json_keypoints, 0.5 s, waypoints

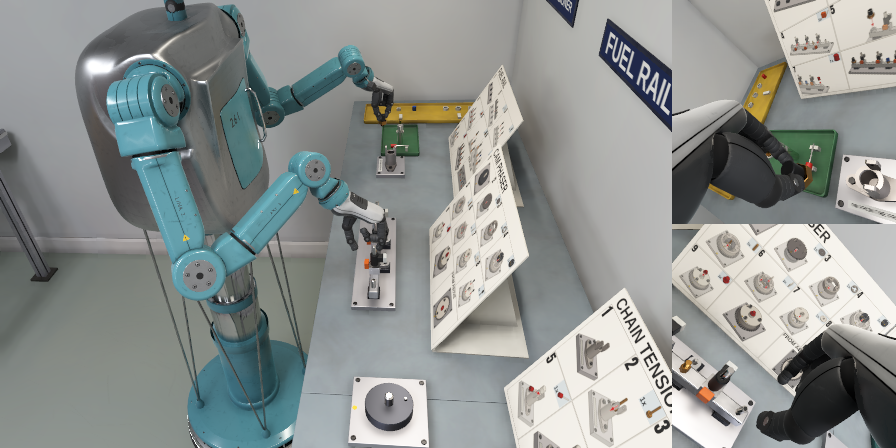R 400 -171 1022, 0 0 -100, 100 0 0, 22, tips 15 21 124, 15 73 125, 6 43 74. L 415 479 1027, 1 0 -100, -69 -72 0, 3, tips 15 -35 124, 15 -63 125, 7 -45 63. Base. Camera 458 -1033 1704, -11 80 -58, 99 10 -6
{"right": {"points": [399.3, -170.9, 1142.5, 378.8, -170.9, 1022.4, 420.3, -170.8, 1022.5], "thumb": [15.1, 21.4, 124.2], "index": [15.5, 72.8, 125.2], "middle": [6.1, 43.1, 74.4]}, "left": {"points": [414.3, 479.3, 1147.1, 407.0, 470.7, 1027.1, 423.2, 487.5, 1027.2], "thumb": [15.1, -35.4, 124.0], "index": [15.5, -62.7, 124.9], "middle": [6.9, -44.7, 62.6]}, "base": [0.0, 0.0, 0.000]}

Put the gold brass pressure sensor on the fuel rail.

{"right": {"points": [399.8, -170.9, 1142.2, 379.2, -170.9, 1022.2, 420.9, -170.8, 1022.3], "thumb": [15.4, 21.7, 124.3], "index": [15.4, 72.6, 125.1], "middle": [6.1, 43.2, 74.7]}, "left": {"points": [414.9, 479.3, 1147.1, 408.7, 471.9, 1027.1, 422.5, 486.3, 1027.1], "thumb": [17.3, -50.4, 119.0], "index": [17.7, -48.3, 120.3], "middle": [6.9, -45.2, 62.1]}, "base": [-14.2, -137.5, 0.005]}
